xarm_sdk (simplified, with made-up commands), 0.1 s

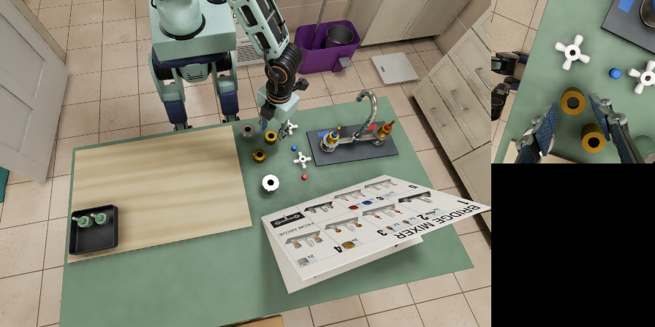R 416 217 941, 0 1 -100, 80 60 1, 54. Base. Camera 804 48 1639, -39 8 -92, 20 98 1
arm.set_servo_cartesian([416.3, 216.5, 940.8, 179.6, -0.2, 127.0])
arm.set_gripper_position(330)
base.move(0.0, 0.0, 0.0)

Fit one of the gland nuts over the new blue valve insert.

arm.set_servo_cartesian([416.9, 217.3, 931.8, 179.8, -0.1, 126.7])
base.move(0.0, 0.2, 0.0)
